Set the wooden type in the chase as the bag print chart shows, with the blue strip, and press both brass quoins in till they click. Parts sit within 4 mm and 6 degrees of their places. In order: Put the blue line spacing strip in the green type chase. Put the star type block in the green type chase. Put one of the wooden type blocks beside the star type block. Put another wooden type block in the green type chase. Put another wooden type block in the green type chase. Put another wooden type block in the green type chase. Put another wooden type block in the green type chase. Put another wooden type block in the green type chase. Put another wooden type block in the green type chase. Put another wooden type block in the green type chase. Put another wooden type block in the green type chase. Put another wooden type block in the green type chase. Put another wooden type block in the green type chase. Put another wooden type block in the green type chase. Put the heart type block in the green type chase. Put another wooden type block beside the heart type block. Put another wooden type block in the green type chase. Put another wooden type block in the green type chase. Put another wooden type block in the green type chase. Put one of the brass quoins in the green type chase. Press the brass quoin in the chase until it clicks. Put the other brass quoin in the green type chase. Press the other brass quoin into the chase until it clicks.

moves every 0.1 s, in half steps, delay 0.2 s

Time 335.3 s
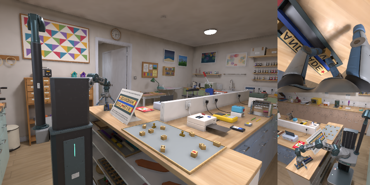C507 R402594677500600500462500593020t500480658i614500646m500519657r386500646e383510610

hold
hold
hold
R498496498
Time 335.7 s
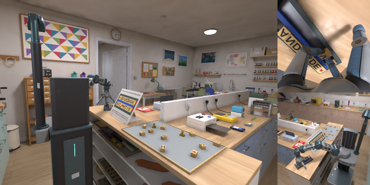C507 R402594679500600500462500593020t500480657i613500646m500519657r386500646e383513612

R495492497
R491486494
R484486493
R480490494
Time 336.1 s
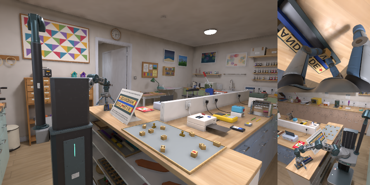C507 R401593679500600500462500593021t500481657i613500646m500520658r386500646e382512611

R483498495
R489502498
R493504497
R494504499
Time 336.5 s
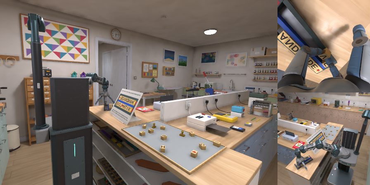C507 R397592678500600500462500593021t500481657i613500646m500520658r386500646e380509610

R494502499
R494502499
R493502497
R493504497
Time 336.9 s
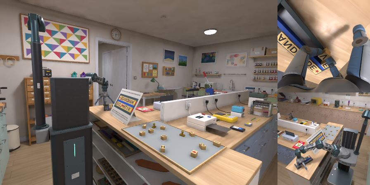C507 R396592678500600500462500593020t500481657i613500646m500520658r386500646e379509610

R494504499
hold
hold
R500500500
